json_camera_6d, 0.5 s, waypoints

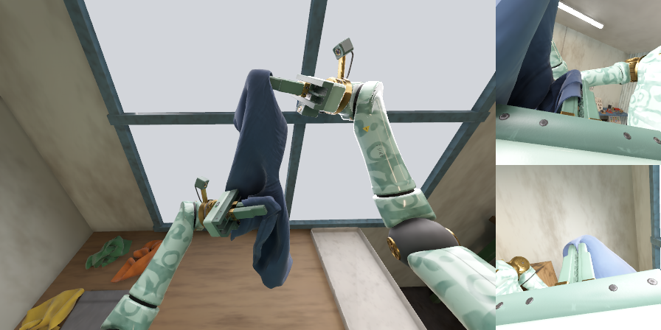R 39 -152 336, -96 -9 -25, -17 -52 84, 3. L 29 92 396, 86 -21 -47, -31 50 -80, 4. Base. Head 0 32. Camera 1672, 0 -85 -53
{"right": {"position": [0.039, -0.152, 0.336], "rotation": [0.204, -0.849, -0.487, -0.168, -0.520, 0.838], "gripper": 0.003}, "left": {"position": [0.029, 0.092, 0.396], "rotation": [-0.403, -0.838, -0.367, -0.315, 0.504, -0.805], "gripper": 0.004}, "base": [0.000, 0.000, 0.000], "head": [0.000, 0.558]}

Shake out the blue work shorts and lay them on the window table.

{"right": {"position": [0.038, -0.152, 0.335], "rotation": [0.209, -0.845, -0.492, -0.170, -0.527, 0.833], "gripper": 0.000}, "left": {"position": [0.029, 0.086, 0.392], "rotation": [-0.404, -0.838, -0.368, -0.316, 0.505, -0.803], "gripper": 0.006}, "base": [0.000, 0.000, 0.000], "head": [0.000, 0.559]}
